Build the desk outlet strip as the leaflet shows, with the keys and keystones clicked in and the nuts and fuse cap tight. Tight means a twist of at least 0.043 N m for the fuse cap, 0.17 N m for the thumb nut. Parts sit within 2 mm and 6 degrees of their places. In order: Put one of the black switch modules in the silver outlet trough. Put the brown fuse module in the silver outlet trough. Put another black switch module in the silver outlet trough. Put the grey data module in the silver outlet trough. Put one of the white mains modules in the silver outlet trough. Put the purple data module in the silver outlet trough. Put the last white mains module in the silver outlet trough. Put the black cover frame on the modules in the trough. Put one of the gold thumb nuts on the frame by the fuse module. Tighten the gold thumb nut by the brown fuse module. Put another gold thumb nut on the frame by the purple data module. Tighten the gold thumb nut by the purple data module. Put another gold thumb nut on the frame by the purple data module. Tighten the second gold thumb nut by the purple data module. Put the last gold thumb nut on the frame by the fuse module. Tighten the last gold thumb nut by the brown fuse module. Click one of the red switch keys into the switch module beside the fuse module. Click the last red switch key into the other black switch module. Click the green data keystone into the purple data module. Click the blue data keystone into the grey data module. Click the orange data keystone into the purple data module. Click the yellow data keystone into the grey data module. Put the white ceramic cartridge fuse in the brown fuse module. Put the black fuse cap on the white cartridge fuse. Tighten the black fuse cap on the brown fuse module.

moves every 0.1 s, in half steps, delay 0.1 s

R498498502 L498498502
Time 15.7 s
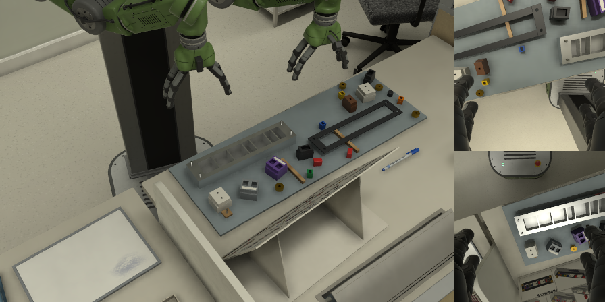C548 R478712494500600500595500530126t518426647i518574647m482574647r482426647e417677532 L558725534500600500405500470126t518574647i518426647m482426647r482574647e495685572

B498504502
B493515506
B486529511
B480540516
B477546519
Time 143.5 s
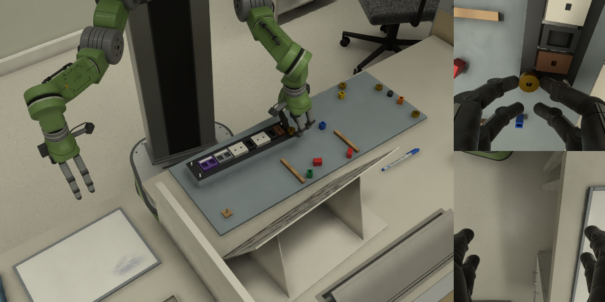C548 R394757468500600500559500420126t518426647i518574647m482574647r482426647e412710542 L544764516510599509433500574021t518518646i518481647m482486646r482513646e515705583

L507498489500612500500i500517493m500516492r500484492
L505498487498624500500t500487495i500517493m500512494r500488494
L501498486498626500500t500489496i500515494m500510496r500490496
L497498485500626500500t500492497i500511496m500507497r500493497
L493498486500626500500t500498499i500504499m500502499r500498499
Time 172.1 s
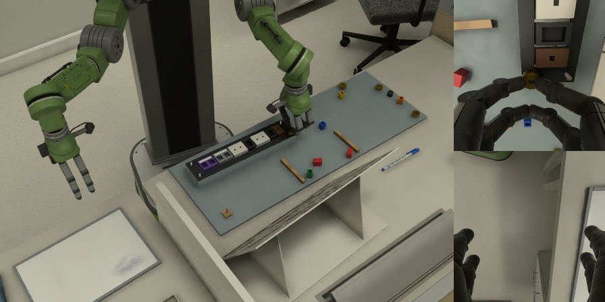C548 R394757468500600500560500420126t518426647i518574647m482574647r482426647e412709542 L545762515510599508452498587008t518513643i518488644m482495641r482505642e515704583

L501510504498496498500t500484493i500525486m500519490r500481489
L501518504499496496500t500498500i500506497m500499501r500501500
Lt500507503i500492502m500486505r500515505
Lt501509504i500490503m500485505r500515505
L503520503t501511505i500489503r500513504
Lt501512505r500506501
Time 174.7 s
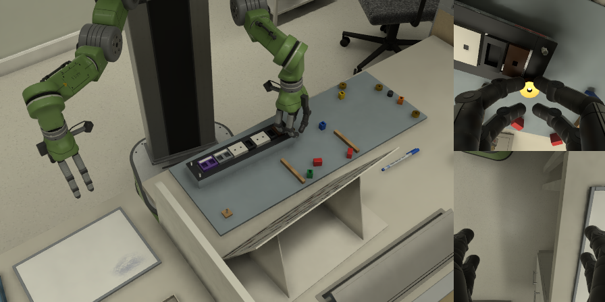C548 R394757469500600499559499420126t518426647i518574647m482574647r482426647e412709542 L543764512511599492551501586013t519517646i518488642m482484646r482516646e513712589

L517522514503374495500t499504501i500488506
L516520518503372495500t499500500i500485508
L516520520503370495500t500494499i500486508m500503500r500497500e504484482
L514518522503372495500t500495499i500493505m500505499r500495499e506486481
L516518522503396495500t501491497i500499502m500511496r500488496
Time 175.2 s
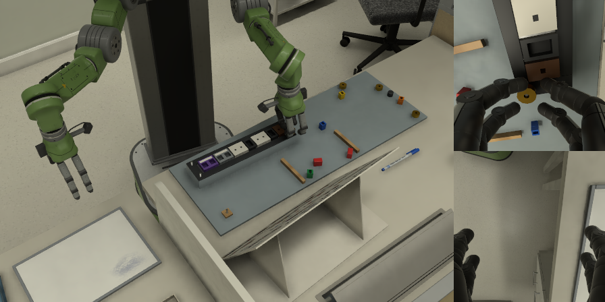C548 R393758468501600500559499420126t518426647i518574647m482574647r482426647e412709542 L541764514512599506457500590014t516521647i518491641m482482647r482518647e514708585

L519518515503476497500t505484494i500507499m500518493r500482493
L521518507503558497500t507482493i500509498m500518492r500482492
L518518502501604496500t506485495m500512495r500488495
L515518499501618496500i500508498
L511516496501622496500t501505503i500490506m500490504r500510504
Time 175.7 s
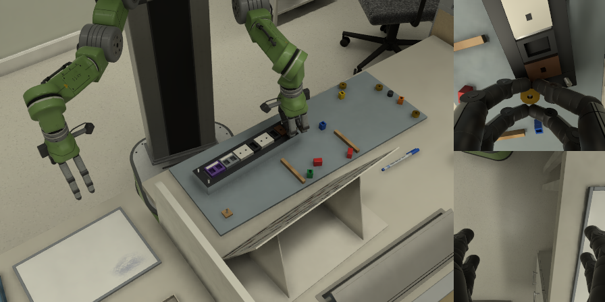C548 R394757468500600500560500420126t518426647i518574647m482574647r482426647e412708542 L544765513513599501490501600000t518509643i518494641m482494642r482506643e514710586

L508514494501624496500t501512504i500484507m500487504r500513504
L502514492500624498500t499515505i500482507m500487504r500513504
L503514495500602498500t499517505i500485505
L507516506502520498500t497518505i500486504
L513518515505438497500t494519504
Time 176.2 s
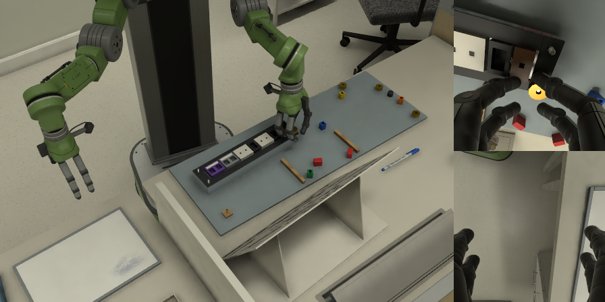C548 R394757468500600500560500420126t518426647i518574647m482574647r482426647e412708542 L543764510510599489566502575014t526512645i518482646m482481647r482518647e513714589

L508520518504394499500t494514503r500501500
L506520520502378498500t496511502e501492488
L501520523502374498500t497507502
L497520522502374498500t501496499i500506499m500508498r500492498
L491518521502376498500t503487496i500519493m500515494r500484494
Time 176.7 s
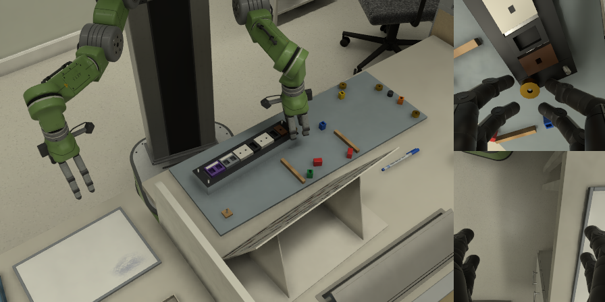C548 R394757468500600500560500420126t518426647i518574647m482574647r482426647e412708542 L545765515513599506466499594036t515525647i518473648m482482647r482519647e514708585

L490518516500398498500t503483494i500527489m500521491r500479491
L495516505498480498500t502487496i500520492m500515493
L502512498500566498500t501492498i500519493r500491496
L503510497500614500500t500495500m500508497
L503510495500626500500r500491497
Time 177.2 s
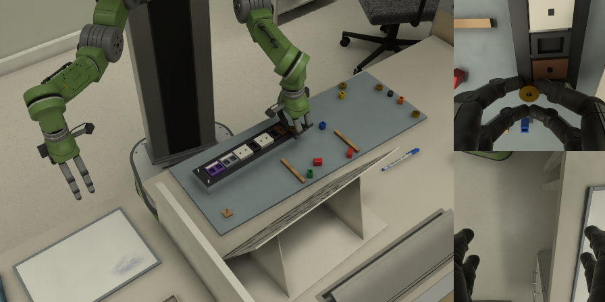C548 R394757468500600500559500420126t518426647i518574647m482574647r482426647e412708542 L545765514514599505467500594014t519512643i518482645m482494642r482506642e514708585

L499512494500628500500i500519493
L499514494502630498500t499496499i500516495m500506498r500494498
Re500498500 L497514495502630498500t499498499i500509497m500502499r500498499e496534518
L496516501504610499500t496499499i500509497m500500499r500501499
L501518513506530499500t495500500i500509498m500498500r500502500
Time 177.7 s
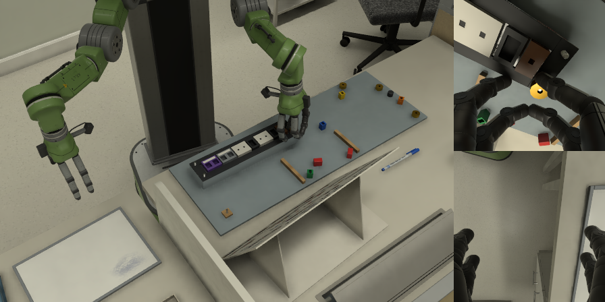C548 R394758468500600500559500420126t518426647i518574647m482574647r482426647e412708542 L543765510511599489563501578017t522513644i518480645m482494642r482505642e513715590

Re498506498 L511516515504442501500t498502500i500500501m500495501r500506501
L513514517504392499500r500505501
L508514518504378499500t499503501i500498502
L504514519502374498500i500496503
L500514520502374498500t499504503i500497503m500495503r500505503
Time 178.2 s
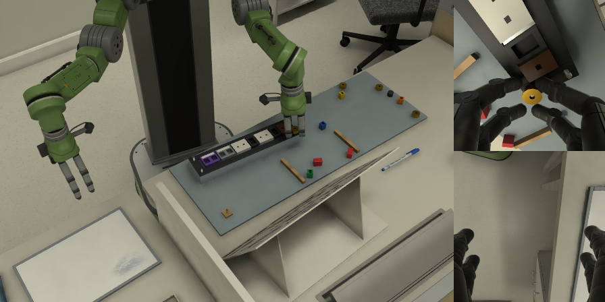C548 R394757468500600500560500420126t518426647i518574647m482574647r482426647e412709542 L545765514514599500498500600014t519514643i518484644m482489643r482511643e514711587

L494514519502376498500t500502503i500499503
L490514516502398498500t500501503i500494503m500496503r500504503
L494514507502480498500t502501501i500500501m500501500r500499500
L499516496502564500500t502497499i500513496m500509497r500491497
L501516488500612500500t502492497i500522492m500517493r500483493
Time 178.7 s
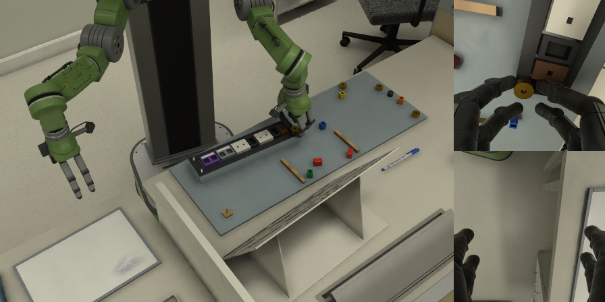C548 R395757468500600500560500420126t518426647i518574647m482574647r482426647e412709542 L545765517511599509440500580021t517515645i518478647m482486646r482515646e515705584

L499514485500624498500t501491497i500521492m500516493r500484493
L496514489500628498500
L494514492500628498500t500494498m500508496r500492496
L493514494502626500500t499497500i500516495m500502499r500497499
L493516496502616498500t498502501i500511497m500493502r500507502
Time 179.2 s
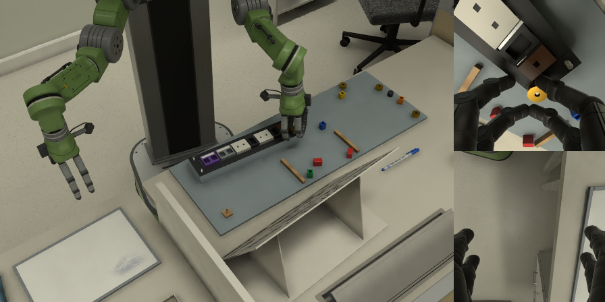C548 R394757468500600500559500420126t518426647i518574647m482574647r482426647e412709542 L544765510513599491549502587027t523514644i518471649m482494643r482506643e513712589

L495518503504580499500t496505502i500510498m500487504r500513504
L498518508t496506502i500506498m500487503r500513503
L503516505504514501500t498507502m500491502r500509502
Lt497508503i500497502
Lt496509503i500497502
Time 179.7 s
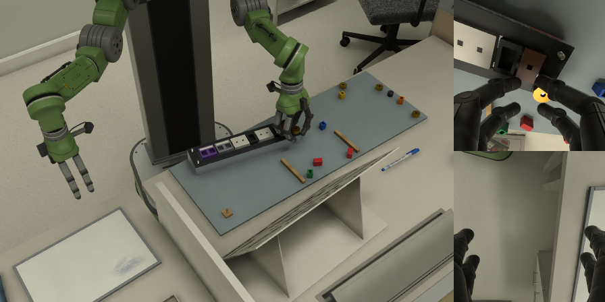C548 R394757468500600500559500420126t518426647i518574647m482574647r482426647e412709542 L543765510509599488575501566015t521514644i518483645m482481646r482519646e513713590

L509514506500496498500t496510503i500496503
L528512510502462498500t496511504
Re500498500 L546508516504426499500t495512504i500495503e509502486
L545508518505406497500t496513504i500496503
L528510514500402498500t496510503i500497503
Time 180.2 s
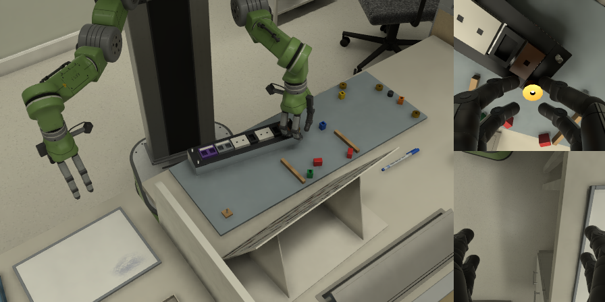C548 R394758468500600500559500420126t518426647i518574647m482574647r482426647e412708542 L548765513512599495540500592027t517524648i518480646m482480646r482519646e515713587

L509510516500400498500t500501500
L502510519503400497500t502495499
L497502514501400496500t502493498
L491502512500408498500t502492498i500502498
L487504505498442502500t503492498i500503498
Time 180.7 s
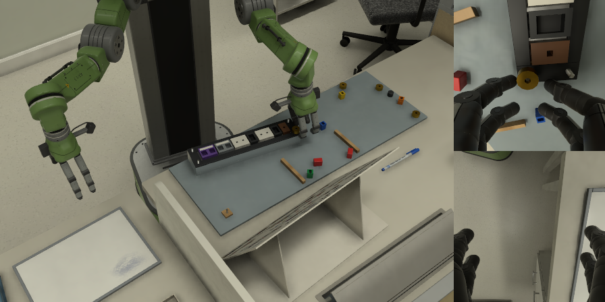C548 R395757468500600500560500420126t518426647i518574647m482574647r482426647e412708542 L551766517513599508457498590029t514523647i518478649m482480646r482519646e516707584

L486502497498476502500t504493498
L485502493t505494498
hold
Lt506494498
hold
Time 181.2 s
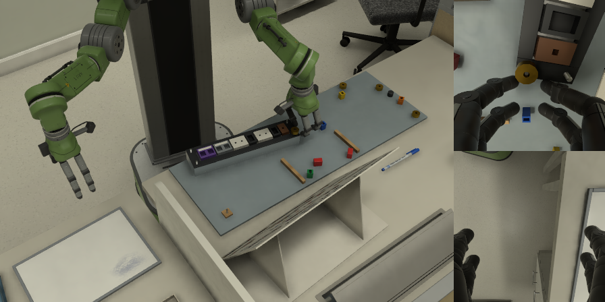C548 R395757468500600500560500420126t518426647i518574647m482574647r482426647e412708542 L551766518513599509449498586024t515520646i518480647m482480646r482519646e516707584

Lt504494499i500506499m500504500r500496500
Lt503495500
Lt502496500m500504500r500496500
Lt502495500i500505500m500504500r500496500
Lt503494499i500504500m500504500r500496500
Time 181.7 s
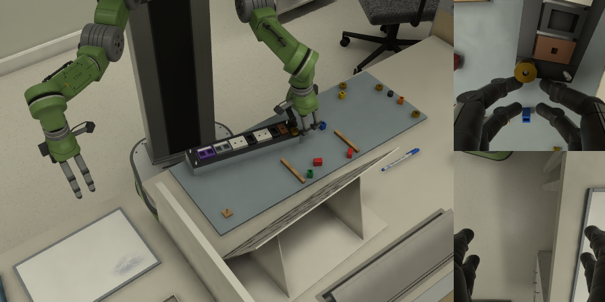C548 R395757468500600500559500420126t518426647i518574647m482574647r482426647e412708542 L550765518512599509449498586017t515519647i518486646m482485646r482515646e516707584

Lt503493499m500504500r500496500
Lt503492499i500502500m500503500
Lt503485494i500517492m500516493r500484493
Lt503474487i500533480m500532481r500468481
Lt503472483i500539473m500536475r500464475
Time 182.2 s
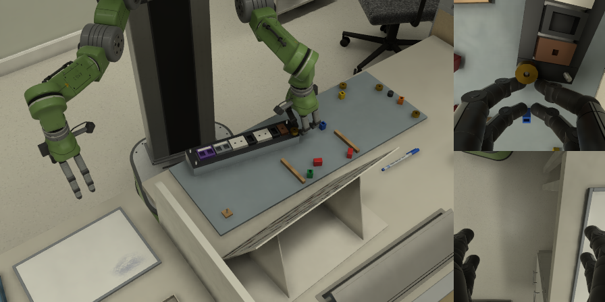C548 R394757468500600500559500420126t518426647i518574647m482574647r482426647e412708542 L550765517512599509448499586003t516509645i518491645m482494644r482506644e516706584

L483498492498504502500t502484491i500531481m500527483r500473483
L474488486495512503500t501493497i500519490m500520490r500480490
L473486482495518503500t501499500i500511495m500511495r500489495
L483488486498522502500t501501502i500507497m500507498r500493498
L492492492498526502500t501502502i500504498m500505499r500495499
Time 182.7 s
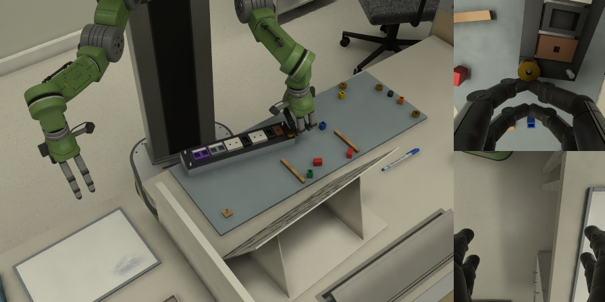C548 R394757468500600500559500420126t518426647i518574647m482574647r482426647e412708542 L548765515512599507455500589000t518503642i518496644m482495644r482505644e515707584

L495494495498526502500t500502501i500501499m500503499r500497499
L495496495498526502500t500503502i500499500m500501500r500499500
L493496494500526502500i500501500m500502500r500498500
L493496494500526502500t500503501i500498500m500499500r500501500
L493496494500526502500t500504501i500494501m500496501r500504501
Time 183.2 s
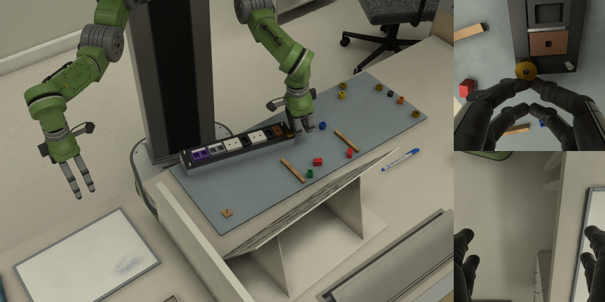C548 R394757468500600500560500420126t518426647i518574647m482574647r482426647e412708542 L548764514513599504477499597000t518507646i518494645m482493646r482507646e515708584

L493496496498522502500i500493502
L498498502500494500500i500493502
Li500493502
hold
Li500496501
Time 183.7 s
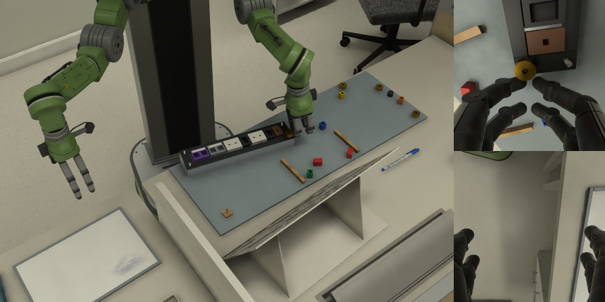C548 R394757468500600500559500420126t518426647i518574647m482574647r482426647e412708542 L548764514513599504478499598006t518510646i518488647m482490646r482510646e515708584

hold
L500500502500500500500
Li500498500
Li500499500
L500498502i500501499
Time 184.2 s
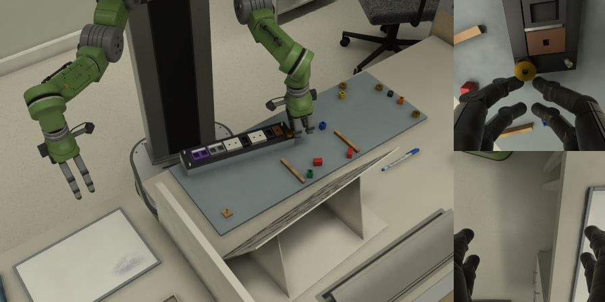C548 R394757468500600500559500420126t518426647i518574647m482574647r482426647e412708542 L548765514513599504478499598009t518511646i518486647m482490646r482510646e515708584

Lt500504500i500498499m500496500r500504500
Lt500509500i500492499m500490500r500509500
L498498502t500509500i500490499r500510500
Li500493500r500507500
Li500498500
Li500502500
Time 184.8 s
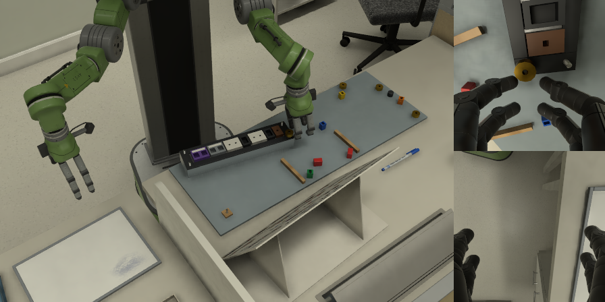C548 R394757468500600500559500420126t518426647i518574647m482574647r482426647e412708542 L548764514513599504478499598026t518520646i518478646m482481646r482519646e515708584

hold
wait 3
L502502500
hold
hold
L500498502
